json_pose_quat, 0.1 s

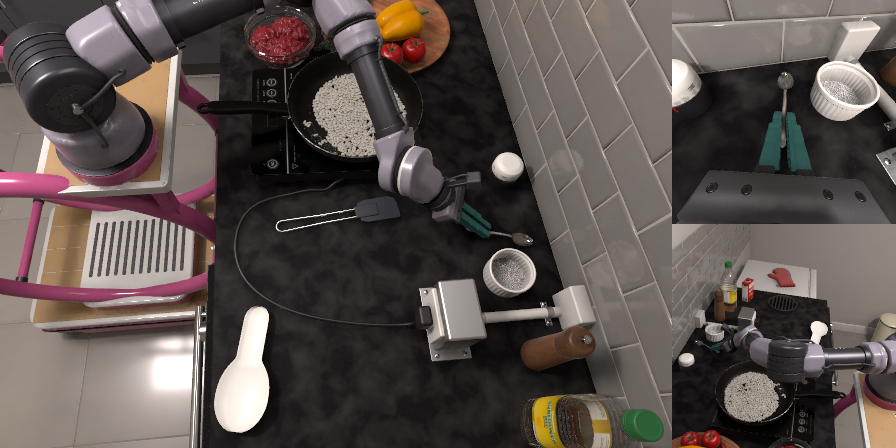R 957 -289 916, 75 -27 -61, -34 -94 0, 7. Camera 592 -620 1731, 7 41 -91, 100 -9 3
{"arm": {"position": [0.957, -0.289, 0.916], "rotation": [0.077, 0.882, -0.155, 0.437], "gripper": 0.007}}

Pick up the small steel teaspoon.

{"arm": {"position": [0.957, -0.289, 0.919], "rotation": [0.082, 0.885, -0.151, 0.433], "gripper": 0.000}}
